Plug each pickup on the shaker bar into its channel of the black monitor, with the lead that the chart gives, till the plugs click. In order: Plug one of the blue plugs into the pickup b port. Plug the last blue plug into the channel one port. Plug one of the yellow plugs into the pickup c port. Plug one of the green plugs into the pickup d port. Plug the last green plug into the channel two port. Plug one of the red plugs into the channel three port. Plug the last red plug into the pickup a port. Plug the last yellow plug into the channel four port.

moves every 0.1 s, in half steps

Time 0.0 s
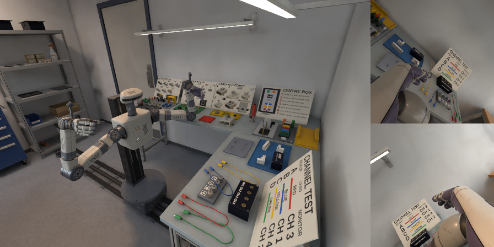C526 R390590449599514510514471405096t515488623i521606624m504606625r487607622l472604602e322672463 L516595572475514404404484523096t515512623i521394624m504394625r487393622l472396602e506665646

hold
Rm500498500
Ri498500500m500481499r500489501l500498501
Ri496500500m500456485r500458494l502476507
Ri495500500m502445462r502437467l506446496
Rm502459456r503450448l507439468
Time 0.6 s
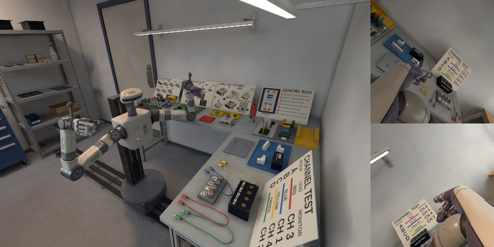C526 R390590449599514510514471405076t515488623i517605624m505552599r488550602l476562605e322672463 L516595572475514404404484523096t515512623i521394624m504394625r487393622l472396602e506665646

Ri498500500m502483469l505462455
Rl501489465
Rm500499494l500500486
Rm500500496r500501495l501500495
R500498500l501501497 L500498500
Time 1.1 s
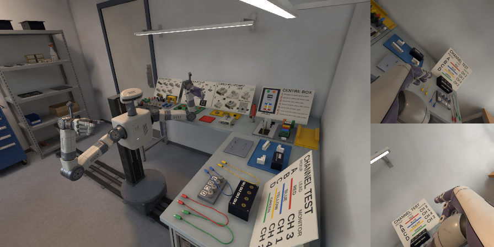C526 R390590449599514510514471405072t515488623i515605624m506543575r490540568l479538562e322672463 L516595572475514404404484523096t515512623i521394624m504394625r487393622l472396602e506665646

R500494500l500501497e500494500 L500494500e500494500
R500486500r500500499l500501499e500486500 L500486500e500486500
R500478500e500478500 L500478500e500478500
R500470500e500470500 L500470500e500470500
R500464500e500464500 L500464500e500462500
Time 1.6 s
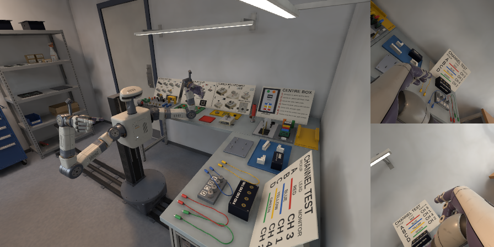C526 R390585449599514510514471405072t515488623i515605624m506544575r490541566l479539560e322668463 L516590572475514404404484523096t515512623i521394624m504394625r487393622l472396602e506661646

R500456500e500456500 L500456500e500456500
R500450500e497450500 L500450500e499452498
R500444500e494442502 L498444501e502444496
R500444500e496442501 L498444501e500444497
R500448500e500448500 L500448500e500448500
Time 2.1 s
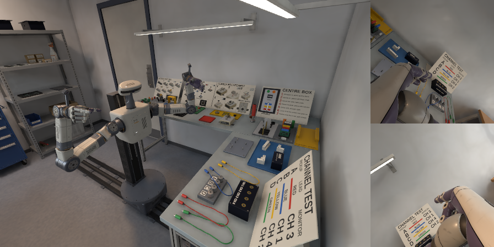C526 R390573449599514510514471405072t515488623i515605624m506544575r490541566l479539560e321655463 L516578572475514404404484523096t515512623i521394624m504394625r487393622l472396602e506648646

R500450500e500450500 L502450499e500450500
R500454500e500454500 L502452499e500452500
R500454500e500454500 L500454500e500454500
R500454500e500454500 L500454500e500454500
R500456500e502456499 L500456500e500456500
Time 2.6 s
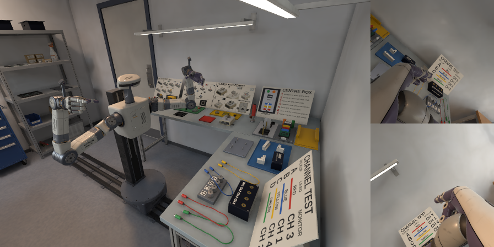C526 R390561449599514510514471405072t515488623i515605624m506544575r490541566l479539560e321643463 L516566572475514404404484523096t515512623i521394624m504394625r487393622l472396602e506636646

R500462500e502462499 L500460500e500460500
R500466500e500466500 L500466500e500466500
R500466500e500466500 L500468500e500468500
R500464500e500466500 L500466500e500466500
R500462500e500462500 L500462500e500462500
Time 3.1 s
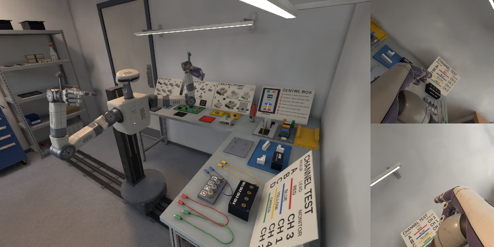C526 R390551449599514510514471405072t515488623i515605624m506544575r490541566l479539560e321634463 L516556572475514404404484523096t515512623i521394624m504394625r487393622l472396602e506627646

R500462500e500464500 L500462500e500462500
R500462500e500462500 L500460500e500460500
R500462500e500462500 L500462500e500462500
R500464500e500464500 L500464500e500464500
R500466500e500466500 L500466500e500466500
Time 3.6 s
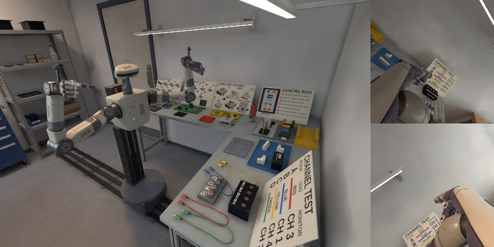C526 R390542449599514510514471405072t515488623i515605624m506544575r490541566l479539560e321625463 L516547572475514404404484523096t515512623i521394624m504394625r487393622l472396602e506618646

R500466500e500466500 L500466500e500466500
R500464500e500466500 L500466500e500466500
R500462500e500462500 L500462500e500462500
R500462500e503464500 L500462500e500462500
R500458500e503458500 L500456500e500456500
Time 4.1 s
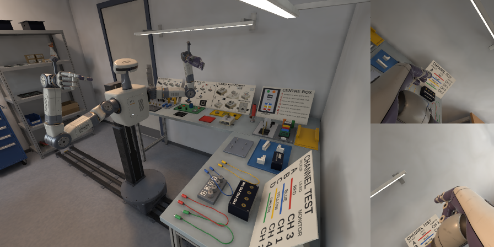C526 R390532449599514510514471405072t515488623i515605624m506544575r490541566l479539560e321616463 L516538572475514404404484523096t515512623i521394624m504394625r487393622l472396602e506609646

R500454500e500454500 L500454500e498454501
R500452500e500450500 L500450500e500450500
R500452500e500452500 L500452500e500452500
R500452500e500452500 L500452500e500452500
R500454500e500454500 L500454500e500454500
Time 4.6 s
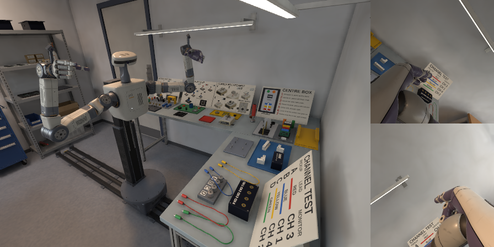C526 R390521449599514510514471405072t515488623i515605624m506544575r490541566l479539560e321604463 L516526572475514404404484523096t515512623i521394624m504394625r487393622l472396602e506597646

R500454500e500456500 L500456500e500456500
R500454500e500454500 L500454500e500454500
R500454500e500454500 L500454500e500452500
R500454500e500454500 L500454500e500454500
R500454500e500456500 L500456500e500456500
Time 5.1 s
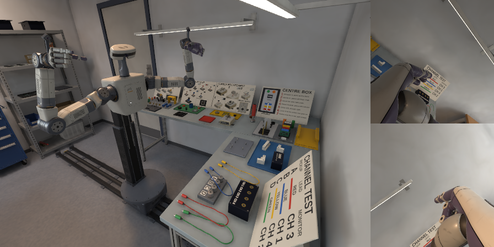C526 R390509449599514510514471405072t515488623i515605624m506544575r490541566l479539560e321593463 L516515572475514404404484523096t515512623i521394624m504394625r487393622l472396602e506586646

R500452500e500452500 L500452500e500452500
R500454500e500454500 L500452500e500452500
R500456500e500456500 L500454500e500454500
R500460500e503462500 L500460500e500460503
R500468500e509470498 L500468500e499468506
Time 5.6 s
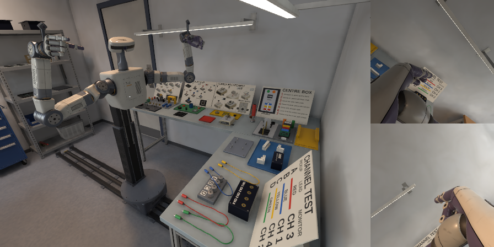C526 R390499449599514510514471405072t515488623i515605624m506544575r490541566l479539560e321582463 L516504572475514404404484523096t515512623i521394624m504394625r487393622l472396602e506575646

R500476500e509478498 L500476500e498476504
R500484500 L500484500e500484500
Le500494500
R500496500
hold
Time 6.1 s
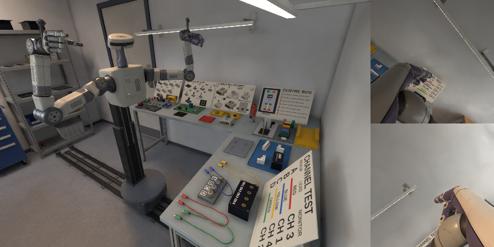C526 R390496449599514510514471405072t515488623i515605624m506544575r490541566l479539560e322579463 L516501572475514404404484523096t515512623i521394624m504394625r487393622l472396602e506571646

hold
B501500500
B506500500
B514500500
B524501500
B533501499
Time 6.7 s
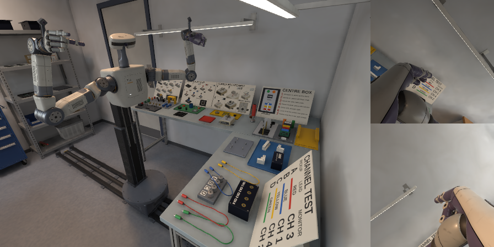C526 R395496446599513510513471405072t515488623i515605624m506544575r490541566l479539560e327579460 L521501569475514404404484523096t515512623i521394624m504394625r487393622l472396602e511571643

B542500499
B549501499
B554501499
B560501499
B564502499
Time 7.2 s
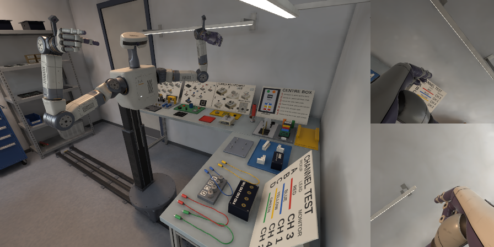C526 R419496429599514509513471405072t515488623i515605624m506544575r490541566l479539560e349579445 L545501551475514404404484523096t515512623i521394624m504394625r487393622l472396602e534571628

B567501499
B568501499
B569502499
B569502499
B566501499
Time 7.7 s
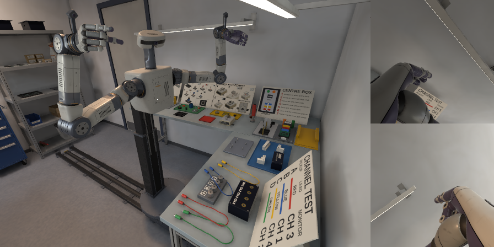C526 R451496408599514509513471405072t515488623i515605624m506544575r490541566l479539560e379579424 L577501530474514404404484524096t515512623i521394624m504394625r487393622l472396602e565571606

B563501499
B557502499
B553502499
B546501499
B539501499
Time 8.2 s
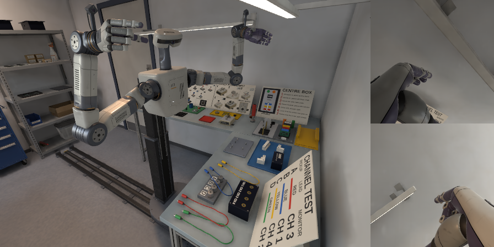C526 R475496392599514509513471405072t515488623i515605624m506544575r490541566l479539560e404579407 L602501513474514405404483524096t515512623i521394624m504394625r487393622l472396602e591571589

B530501499
B522501500
B513500500
hold
hold
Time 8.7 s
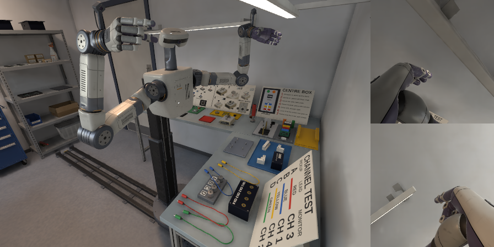C526 R482496387599514509512471405072t515488623i515605624m506544575r490541566l479539560e413579402 L608501508474514405404484524096t515512623i521394624m504394625r487393622l472396602e599571583

hold
hold
hold
hold
L502500499
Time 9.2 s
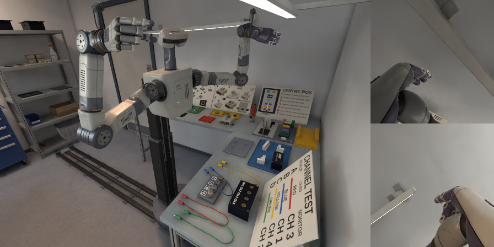C526 R481496387599514509512471405072t515488623i515605624m506544575r490541566l479539560e413579402 L608501508474514405404484524096t515512623i521394624m504394625r487393622l472396602e599571583

hold
hold
hold
hold
hold
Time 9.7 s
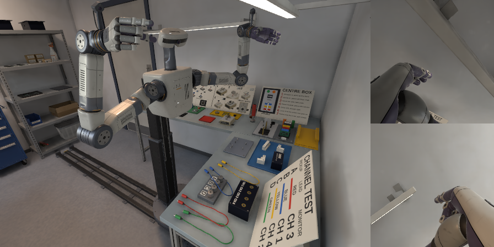C526 R481496387599514509512471405072t515488623i515605624m506544575r490541566l479539560e413579402 L608501508474514405404484524096t515512623i521394624m504394625r487393622l472396602e599571583

R504504499503500500500
R509510498507498500500
R516518498515496497500
R526528495524492495500
R536538495532492496500e502516503
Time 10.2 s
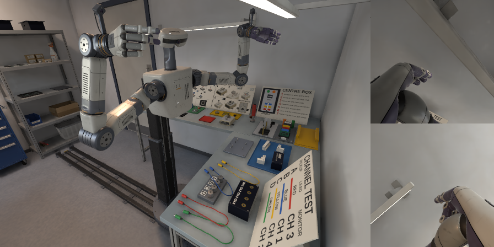C526 R485500387599510513515482403072t515488623i515605624m506544575r490541566l479539560e414581402 L608501509474514405404484524096t515512623i521394624m504394625r487393622l472396602e599571583

R544548495539490496500e498520507
R548560497546490496500e499526508
R550570498555488494500e502532509
R555580497564490495500e498536511
R557590500569490496500e498538514
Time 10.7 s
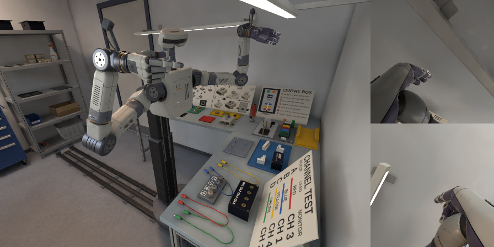C526 R496514386597498523523520405072t515488623i515605624m506544575r490541566l479539560e414588404 L608501509474514405404484524096t515512623i521394624m504394625r487393622l472396602e599571583

R557600503578492497500e496542518
R553612508583494498500e492546523
R549618513587498500500e492546526
R544624520593502501500e485546531
R538630524598504505500e482544536
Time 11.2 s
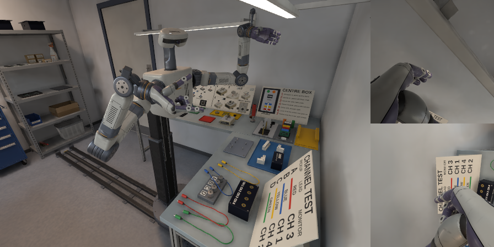C526 R509540388596480518527576441072t515488623i515606624m506544575r490541566l479539560e412599409 L608501508474514405404484524096t515512623i521394624m504394625r487393622l472396602e599571583

R531636532602508507500e477544539
R523636538602510510500e475542543
R514636547602514514500e470538547
R506632552602516517500e467534549
R498628561600520518500e466530552
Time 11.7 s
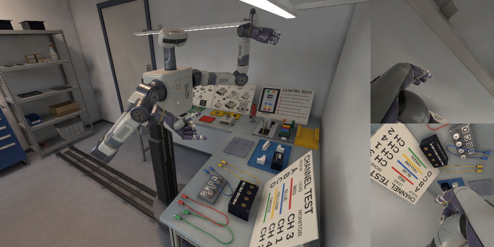C526 R514577399598485486518595527072t515488623i515606624m506544575r490541566l479539560e406610421 L608501508474514405404484524096t515512623i521394624m504394625r487393622l472396602e599571583

R490622567597522520500e463526555
R483614572597522523500e464520556
R479604575593522526500e464516556
R475592578589522526500e466510555
R473582577583524525500e465506553
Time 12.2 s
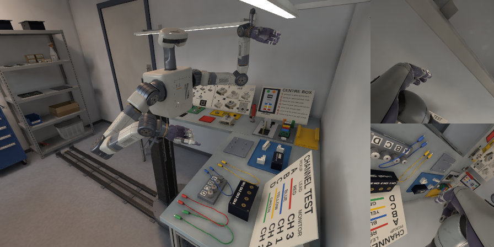C526 R509605416593523469516551585072t515488623i515606624m506544575r490541566l479539560e397615435 L608501508474514405404484524096t515512623i521394624m504394625r487393622l472396602e599571583

R471570576576522526500e467502549
R471558571569520526500e470500544
R471546566563518525500e474496542
R474536559555516521500e476496538
R478528551546514518500
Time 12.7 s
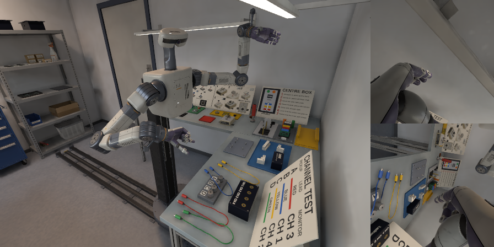C526 R502618433580555476526503596072t515488623i515606624m506544575r490541566l479539560e390615447 L608501508474514405404484524096t515512623i521394624m504394625r487393622l472396602e599571583

R482522543537512517500
R488516534529510513500
R489510523522506509500
R493506515512504506500
hold
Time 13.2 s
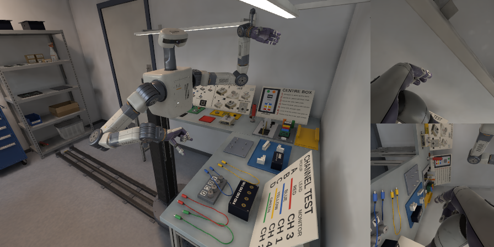C526 R499622440573566483533487594072t515488623i515606624m506544575r490541566l479539560e387615452 L608501508474514405404484524096t515512623i521394624m504394625r487393622l472396602e599571583

hold
hold
R506506501501500502500t500511501i500489501
R511514502504504505500
R521524505508508511500t500513501i500487500
R530534507509510516500t500510497i500487489
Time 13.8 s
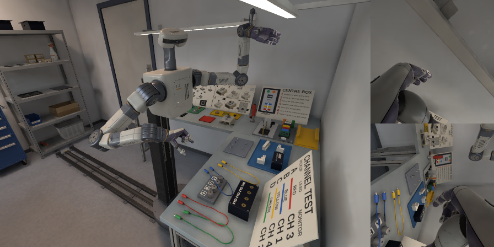C526 R501624440570569483536486592054t515499624i515593625m506544575r490541566l479539560e388614449 L608501508474514405404484524096t515512623i521394624m504394625r487393622l472396602e599571583

R536542508511512519500t500511490i500486484
R539544509511512522500t501513483i501489485
R537544510511512522500i501490492
R537544510513512521500t501511491i501490497
R537546510513514521500t501510497i501494500
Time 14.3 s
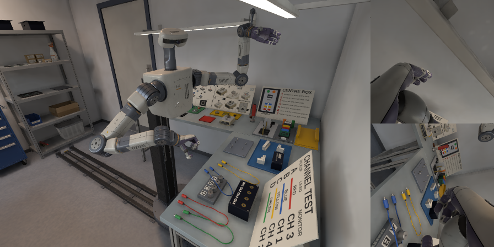C526 R509635442557580484546485587028t516516608i516574608m506544575r490541566l479539560e396616437 L608501508474514405404484524096t515512623i521394624m504394625r487393622l472396602e599571583

R538544512513514521500t501511499i501495500
R537546513511514522500t500504500i500499500
R535546514512512523500t500500499i501494498m500500498r500500499l500500499
R533548515514514522500t500497500i500497500m501500500r500499500
R532548516515514524500t500502500m500500501
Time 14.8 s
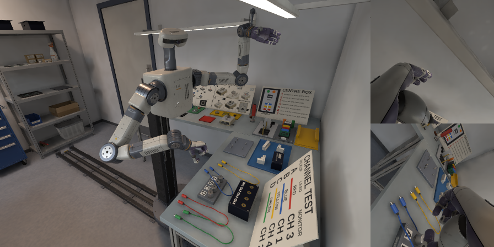C526 R518648446537592488560486579015t517525606i518565607m506544573r490540566l479539559e409624433 L608501508474514405404484524096t515512623i521394624m504394625r487393622l472396602e599571583

R529550519513516525500t500504500m500500501
R524548519513516525500t500507498i501493498m500500499r500501498l500500499
R519548523515516527500t500502500i500501500m500500499r500501500l500500501
R516548525516516525500i500502500m500500501l500500501
R513548528515516527500m500500501
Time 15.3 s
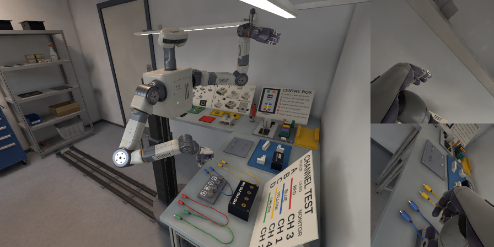C526 R523660451515599497573491568010t517529606i518565607m506543574r490541566l479539560e421633436 L608501508474514405404484524096t515512623i521394624m504394625r487393622l472396602e599571583

R510546527515516527500
R508542524513516525500
R508536521513514521500
R505528516509510516500
R503518510506506511500
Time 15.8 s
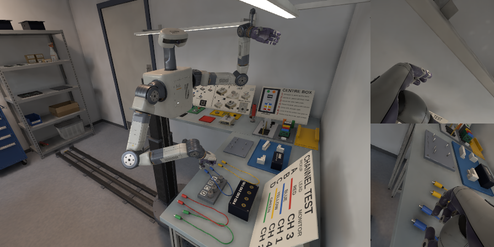C526 R525670457496600508582498558011t517529607i518566607m506543575r490541566l479539560e429638441 L608501508474514405404484524096t515512623i521394624m504394625r487393622l472396602e599571583

hold
hold
hold
R499506498
R499514496
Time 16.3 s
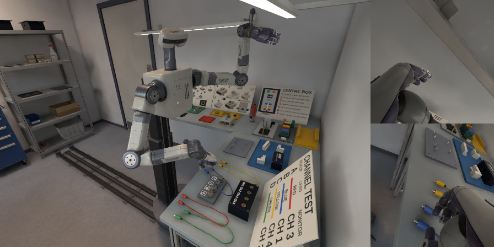C526 R525671458494599509582500557011t517529607i518566607m506543575r490541566l479539560e429638441 L608501508474514405404484524096t515512623i521394624m504394625r487393622l472396602e599571583

R498526494500502500500
R498532494
R498536497
R499534498
R494532495500494500500
